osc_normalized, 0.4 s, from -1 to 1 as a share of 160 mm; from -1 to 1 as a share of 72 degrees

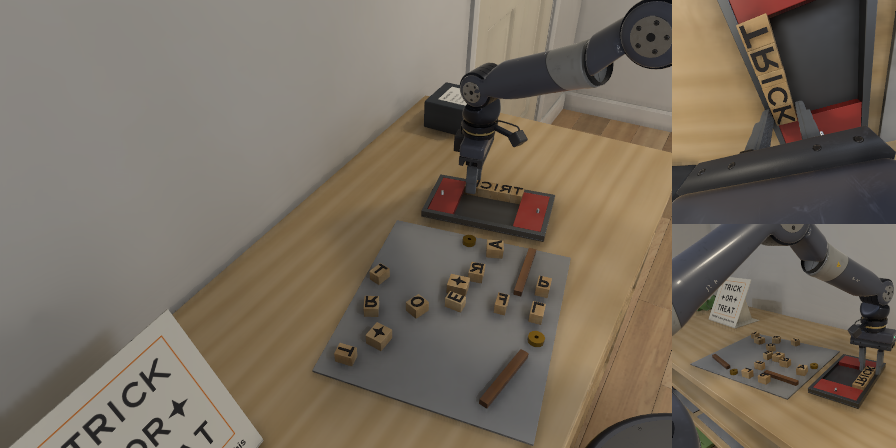R 674 -27 831, 1 0 -100, -35 94 0, 35. Camera 138 851 1553, 58 -52 -63, -71 -70 -7

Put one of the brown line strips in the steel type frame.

[-0.042, 0.034, 0.138, 0.001, 0.000, 0.042, 0.37]
